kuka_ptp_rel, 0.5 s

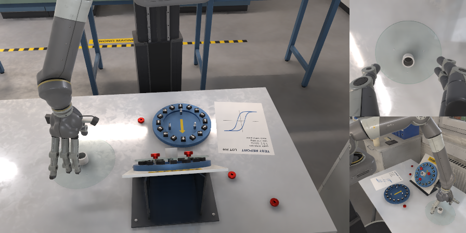R joints 29 72 -19 91 38 29 -68, 450 -378 813, -1 0 -100, 96 -30 -1, 143, tips 0 -85 177, 30 82 179, 0 82 179, -30 125 157. Torso joints 961. Base. Camera 1176 -184 1600, -71 15 -69, 20 98 1

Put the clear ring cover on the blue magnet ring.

PTP_REL {A1 0.66, A2 3.03, A3 0.89, A4 -2.50, A5 0.51, A6 -1.06, A7 0.43}
GRIP(111.5)
SET_thumb({thumb_x 0.0, thumb_y 9.9, thumb_z 0.8})
SET_index({index_x 0.0, index_y -18.5, index_z 0.4})
SET_middle({middle_x 0.0, middle_y -16.6, middle_z 0.2})
